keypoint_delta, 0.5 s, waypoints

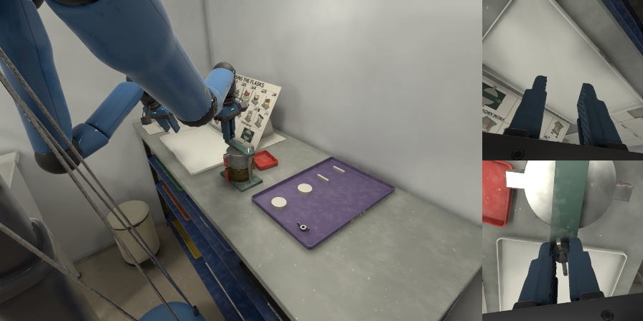R -69 416 864, 0 100 0, -62 0 -79, 17. L -289 391 903, 20 91 37, -93 6 36, 35. Base. Camera 580, -3 52 85, 100 6 0

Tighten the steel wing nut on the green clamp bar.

R499501499520500525481500476 L500500500 B500500500
